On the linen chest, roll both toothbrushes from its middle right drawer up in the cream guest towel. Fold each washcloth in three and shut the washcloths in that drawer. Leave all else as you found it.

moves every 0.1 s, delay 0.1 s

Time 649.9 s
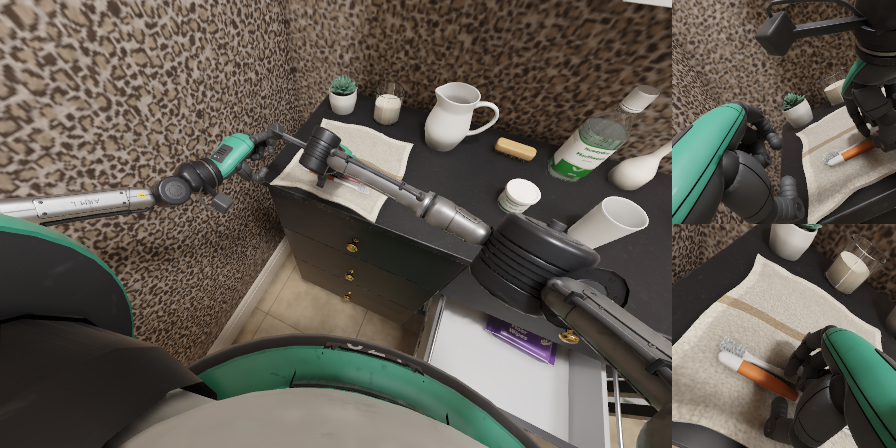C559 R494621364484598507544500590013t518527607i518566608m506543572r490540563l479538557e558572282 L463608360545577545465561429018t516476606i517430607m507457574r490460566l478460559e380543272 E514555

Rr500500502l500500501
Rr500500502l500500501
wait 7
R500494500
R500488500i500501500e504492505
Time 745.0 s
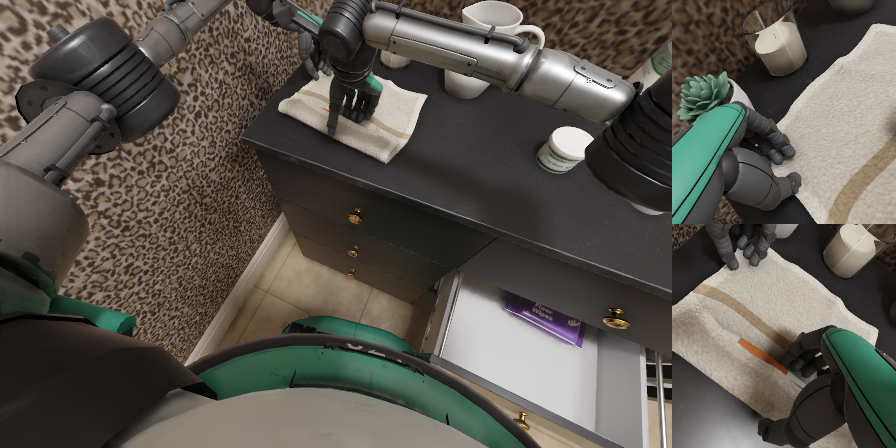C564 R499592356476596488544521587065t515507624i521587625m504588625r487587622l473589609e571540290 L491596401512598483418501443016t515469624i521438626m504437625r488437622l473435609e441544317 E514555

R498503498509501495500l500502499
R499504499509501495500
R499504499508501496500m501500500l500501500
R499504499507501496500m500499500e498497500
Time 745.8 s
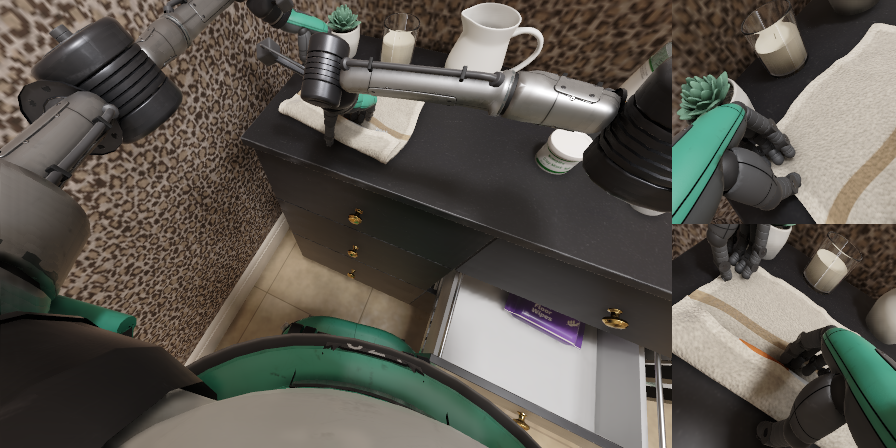C564 R499595356488599510548497587068t515506624i521588625m504590625r487589622l473590609e570540290 L491597401512598483418501443016t515469624i521438626m504438626r488437622l473435609e441544318 E514555

R501501501500500500500t500507500i500495500m500498500r500495500
R502500503t500504500m500495500l500498500
R502500504t500504500i500494500m500492500r500496500l500497500
R502500504499500501500t500504500i500495500m500495500r500495500l500496500
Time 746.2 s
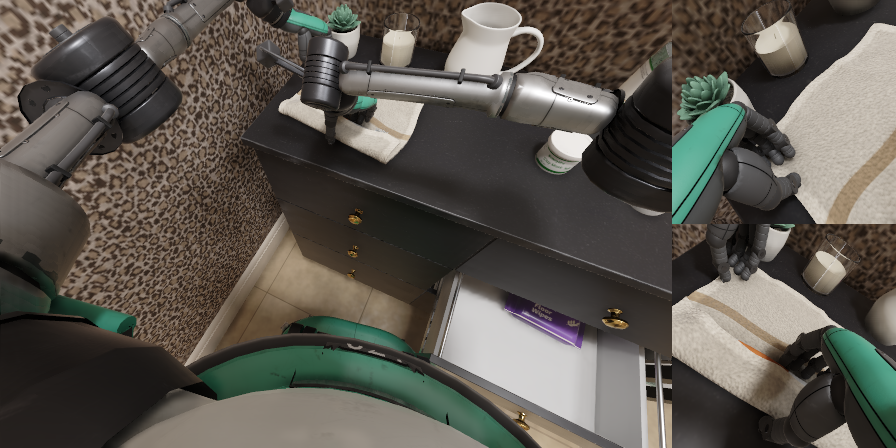C564 R499595357488599511548496587059t515511624i521584625m504586625r487584622l473585609e570540290 L491597401512598483418501443016t515469624i521438626m504438626r488438622l473435609e441544317 E514555

R502500504i500495500m500495500r500495500l500495500
R502500504497500501500t500504500i500496500m500495500r500496500l500497500
R502500504496500502500t500504500i500495500m500495500r500496500l500496500
R502500504496500503500t500504500m500495500
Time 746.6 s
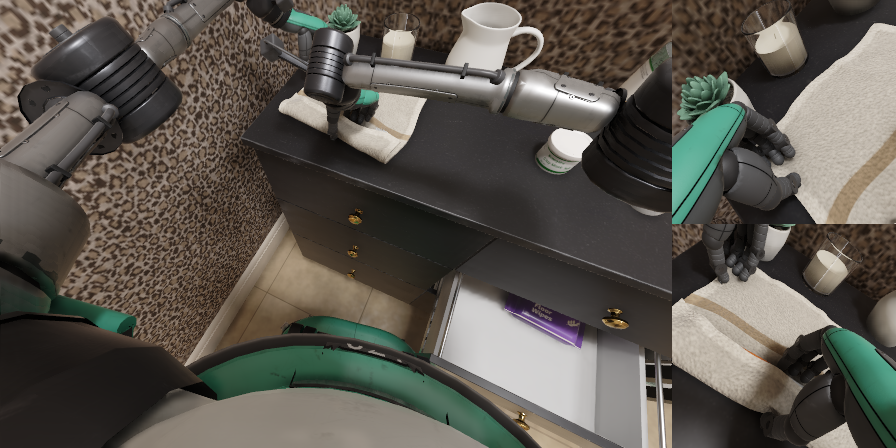C564 R500594358487599508548499587049t515515624i521578625m504579625r487578622l473580609e570540290 L491597401512598483418501443016t515469624i521438626m504438626r488438622l473435609e441544317 E514555

R502500504496500503500t500502500i500499500m500499500r500496500l500496500 Lm500497501
R502500503495500502500t500508499i500496500m500498500r500496500l500496500 Lr500499501
R502499503495500502500t501514498i500493499m500497500r500496500l500496500
R502499503496500502500t501514498i500492499m500496500r500497500l500497500 Lm500498501
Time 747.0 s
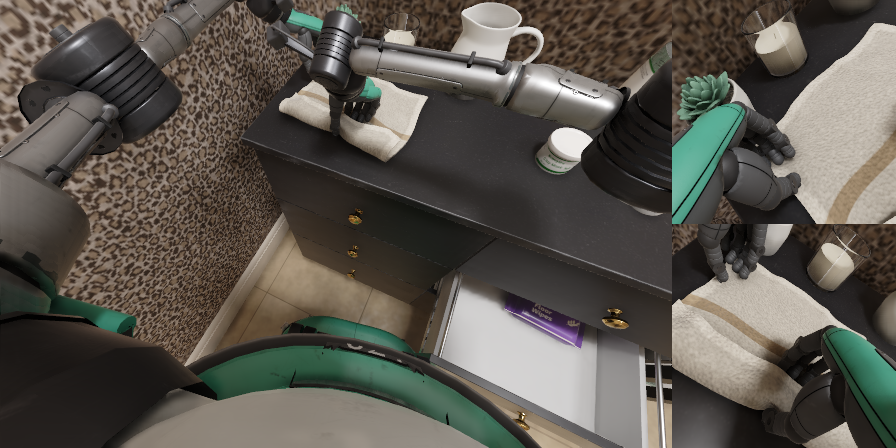C564 R501594359484599502548506587039t515521624i521573625m505576625r488573622l472575609e570540290 L491597401512598483418501443016t515469624i521438626m504438625r488437622l473435609e441544317 E514555

R501500503496500503500t501511498i500493499m500495500r500496500l500496500
R501500502496500503500t500508498i500493499m500495499r500495500l500495500
R501499502497500502500r500495500
R500500501497501501500t499500500i500497500m499498500r500498500l500496500
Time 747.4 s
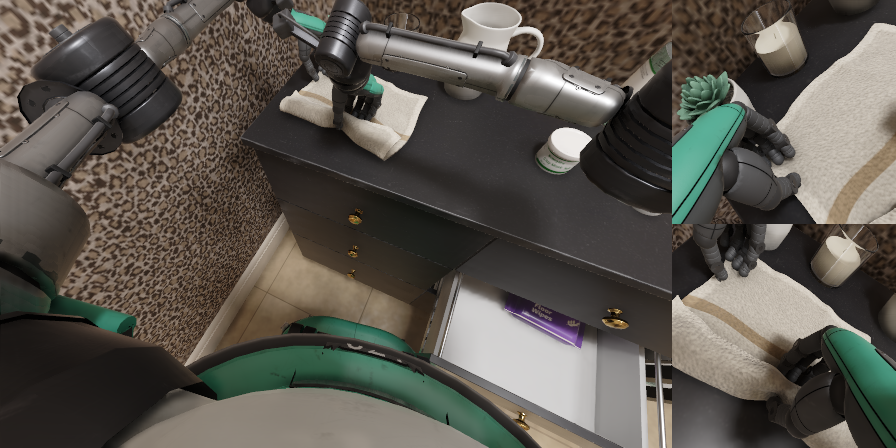C564 R501594360480598496548513587023t516531623i521568625m505570624r488568622l472570609e570541290 L491597401512598483418501443016t515469624i521438626m504438625r488438622l473435609e441544317 E514555

R500500501 Lr499499500
R500500500499500501500t500501500r500499500
Rl500499500
R500501500t500500501l500499500 Lr500499500
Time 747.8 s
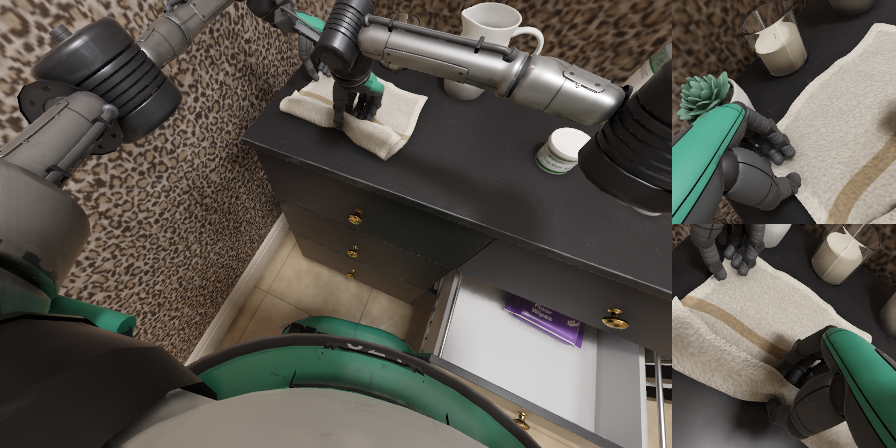C564 R501593360479598494548515586024t515529623i521567625m504569624r487567622l472567609e570541290 L491597401512598483418501443016t515469624i521438626m504438625r487437622l473435609e441544317 E514555

Rt500499500i500499500 Lt501500500
Rt500499500l500499500
hold
hold
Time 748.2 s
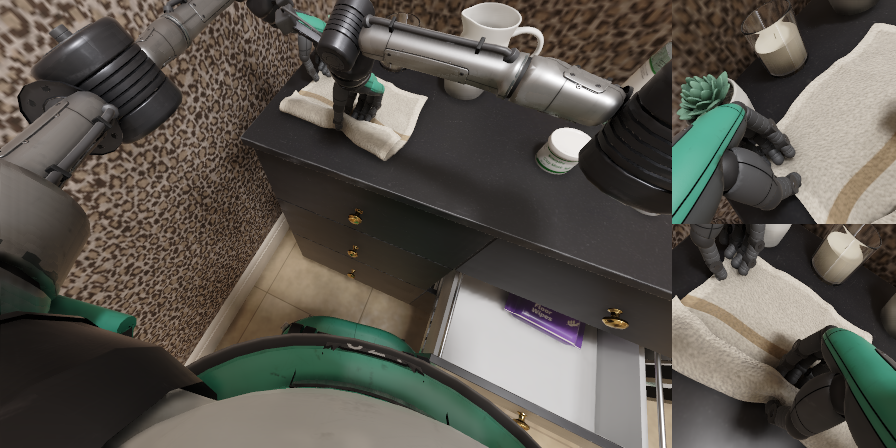C564 R501594360479598494548515586026t515527624i521567625m504569624r487567622l472566609e570541290 L491597401512598483418501443016t515469624i521438626m504438625r487437621l473435609e441544317 E514555

Rt500500501
hold
Rm500500501
Rm500499501l500499500
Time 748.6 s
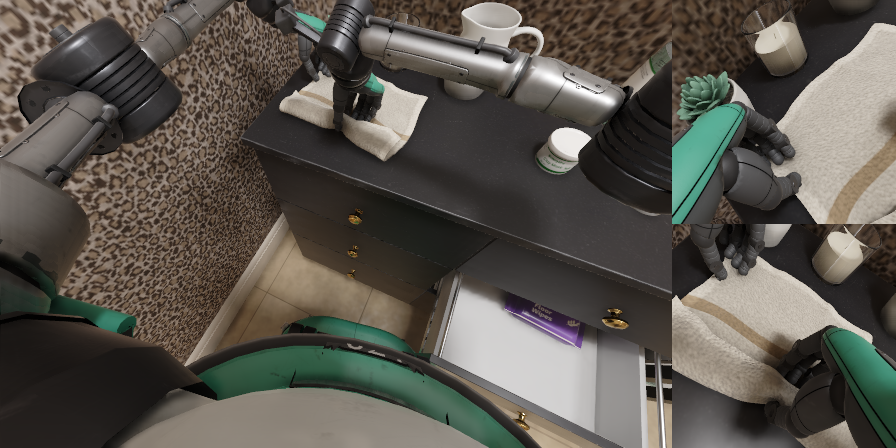C564 R501594360479598494548515586027t515526625i521567625m504569624r487567622l472565609e570541290 L491597401512598483418501443016t515469624i521438626m504438625r487437621l473435609e441544317 E514555

hold
Rl500498500
Ri500499500m500499500
hold
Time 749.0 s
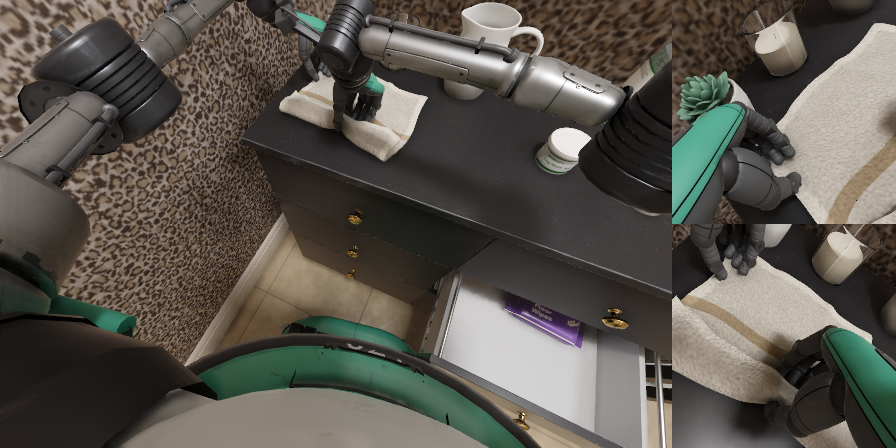C564 R501593360479598494548515586026t515526625i521567625m504568625r487567622l472564609e570541290 L491597401512598483418501443016t515469624i521438626m504438625r487437621l473435609e441544317 E514555

Lr501500500
Ri500499500
hold
R500501499501500499500
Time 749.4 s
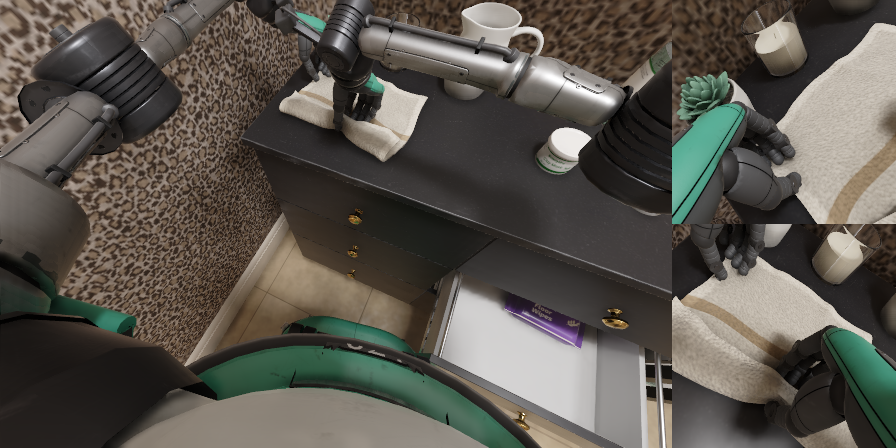C564 R501594360479598494548515586026t515526625i521566625m504568625r487567622l472563609e570541290 L491597401512598483418501443016t515469624i521438626m504438625r488437621l473435609e441544317 E514555

R499501499t500501499 Lt499500500r499500501
R499501499503500498500i500500501l500502500
R499501499504500498500t500499500i500501500r500502500l500505500 Lm499499501
R499501498505500497500t500497500i500504500m500503500r500505500l501509500 Lr500499500
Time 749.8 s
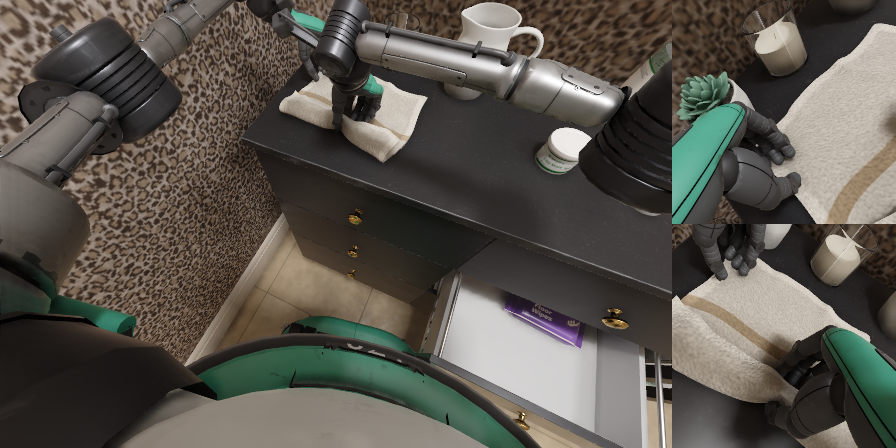C564 R501594360481598498548511587026t515526624i521567626m504568625r487567622l472564609e570541290 L491597401512598483418501443016t515469624i521438626m504438625r488438622l473435609e441544317 E514555

R499502498505500497500t500498500i500503499m500502500r500503500l501507500
R499502499506500497500t500496500i500504500m500504500r500504500l500506500
R499502499506500497500t500498500i500502500r500502500e500496501 Lm500498501
R499502499506500497500
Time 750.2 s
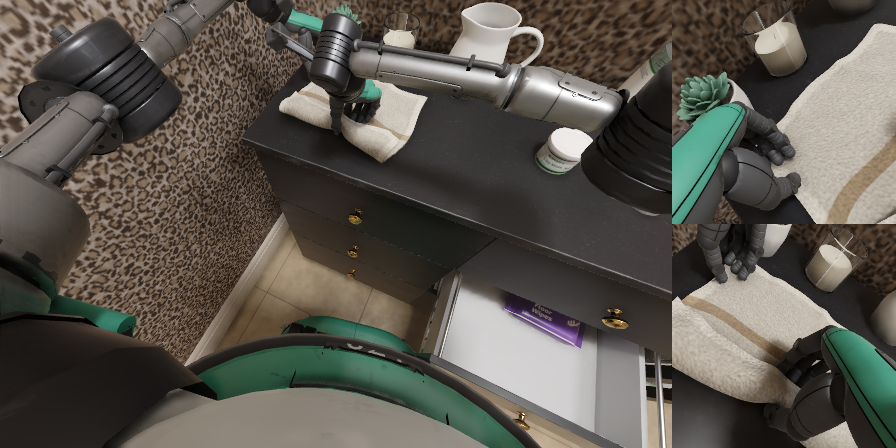C564 R501594359485599506549502587033t515523624i521571625m504570625r488571622l472573609e570541290 L491597401512598483418501443016t515469624i521438626m503438625r488437622l473435609e441544317 E514555

R499502499505500497500t500501500i500499500m501501500r500499500l500499500
R500502500505500496500r500499500
R500501501506500496500t500503500r500495500l500496500 Lm500498501
R500501501506499497500t500507499i500497500m500499500l500495500
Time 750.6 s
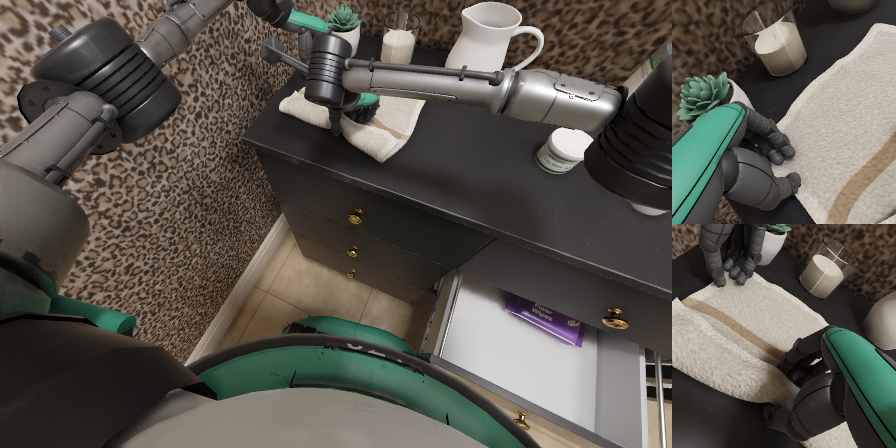C564 R501595359490599514549493587033t515523624i521570625m505571625r488571622l472573609e570540290 L491597401512598483418501443016t515469624i521438626m504438625r488437622l473435609e441544317 E514555

R501501501505500497500t501511498i500495499m500497500r500496500
R502501503505500497500t501511498i500495499 Lt501500500r499499500
R501500503504500498500t500507499m500497500r500498500l500498500
R501500503503500498500t500504499i500497500m500497500r500497500l500497500 Lm501498501
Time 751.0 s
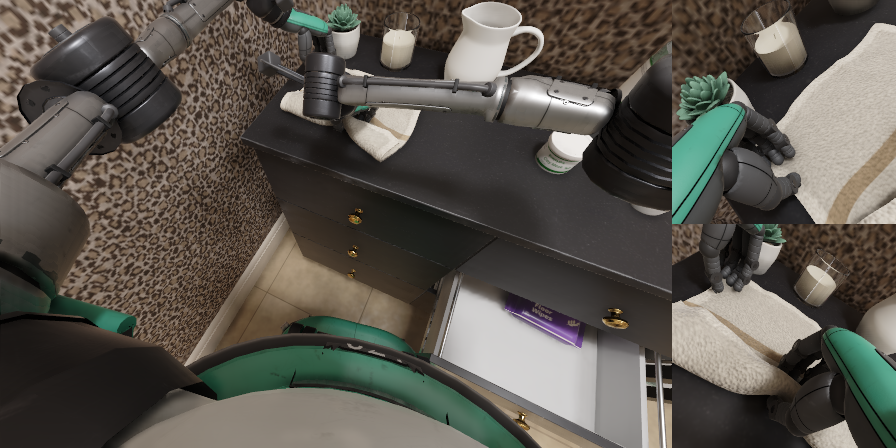C564 R501595360494598521548484586019t516533623i521566625m505569625r488566622l472568609e569540290 L491597401512598483418501443016t515469624i521438626m504438625r487437621l473435609e441544317 E514555

R501500502502500499500t500503499i500497499r500497500
Rt500504499i500497499m500497499r500497500l501497500
Ri500497499
Rt500504499i500497500 Lt499500500r500500501
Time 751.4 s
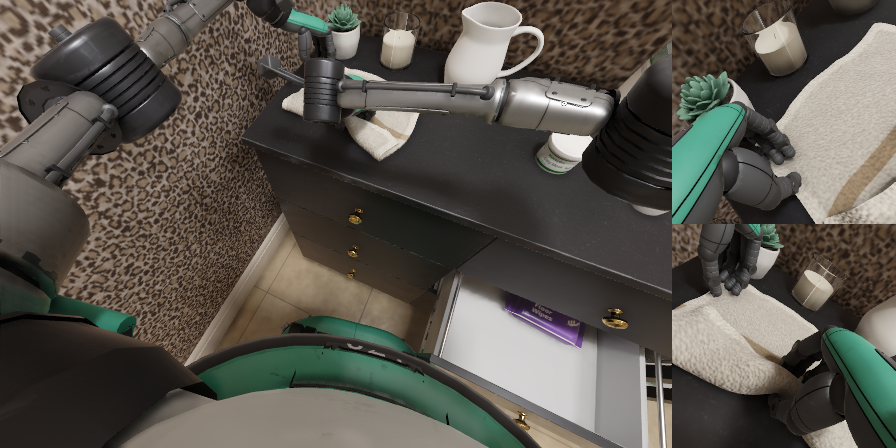C564 R502595361495597524548481586015t516534623i521564624m505566624r488563622l472565609e569540290 L491597401512598483418501443016t515468624i521438626m505438625r487437621l473435609e441544317 E514555

Rt500504499 Lm499498501
Rt500505499i500497500m500498500r500498500l500499500 Lr501500501
Ri500496499
Rt500506499r500497499l500499500
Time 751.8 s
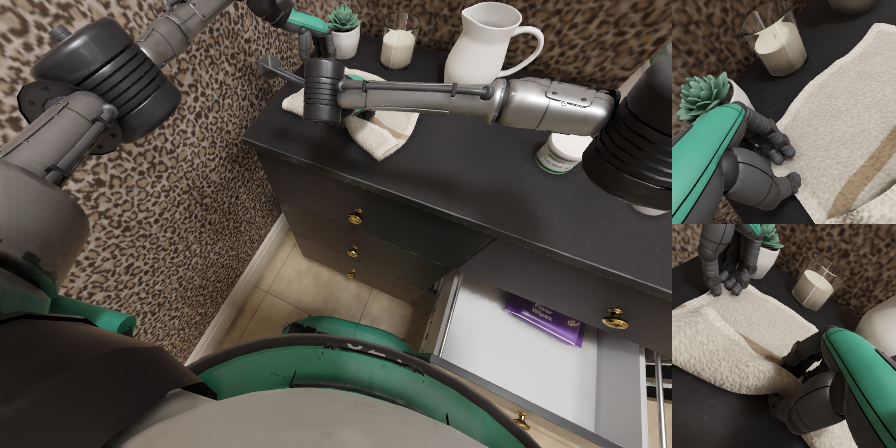C564 R502595361495597524548481586014t516535623i521563625m505565624r487562622l473563609e569540290 L491597401512598483418501443016t515468624i521438626m504438625r488438622l473435609e441544317 E514555

Rm500498500l500499500 Lr500499500
Rl500499500
Rt500507498i499496499m500497500l500499500 Lm500498502
Rl500499500
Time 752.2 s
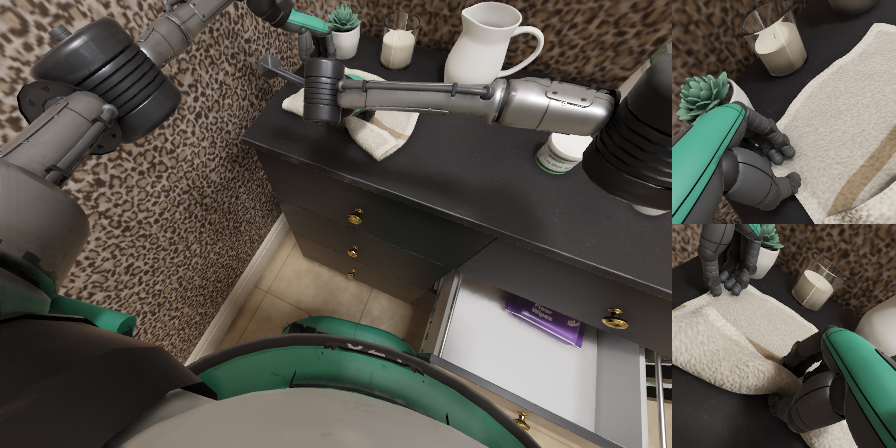C564 R502595361495597524548481586013t516535623i521563624m505564625r487561622l473562609e569540290 L491597401512598483418501443016t515468624i521438626m504438625r488438622l473435609e441544317 E514555

Ri500495499l500499500
Rl500499500
Lr499499500
Rt500503500i500497500r500499500l500499500
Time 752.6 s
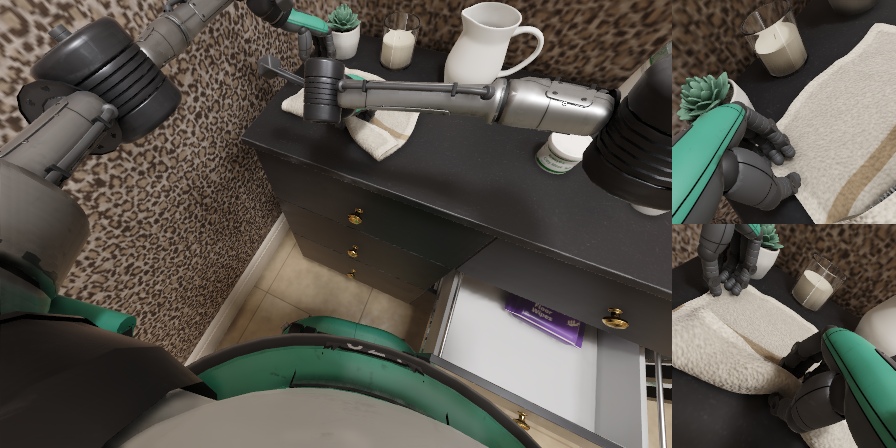C564 R502595361495597524548481586013t516535623i521562625m505564625r487561622l473561609e569540290 L491597401512598483418501443016t515468624i521438626m504438626r488438622l473435609e441544317 E514555

Rt500503499 Lm499498501
hold
Rt500505499l500499500
Rt500504499
